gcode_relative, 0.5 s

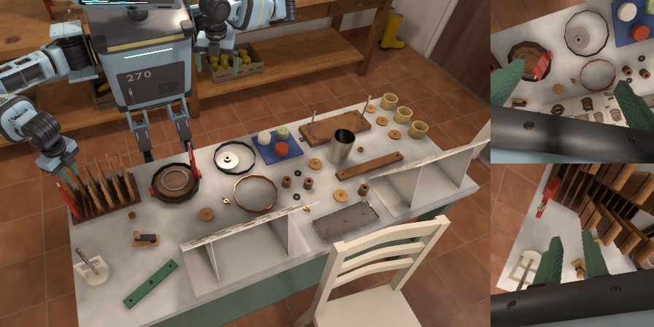R 467 -351 235, 0 0 -100, -69 72 0, 24. L 361 186 429, 0 0 -100, 49 87 0, 110. Base. Camera 1258 -109 1094, -57 26 -78, 39 92 3

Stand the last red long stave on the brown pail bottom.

T1 G91 G1 X-7.7 Y-44.2 Z-2.2 A0.1 B-0.3 C-37.1 S24.2
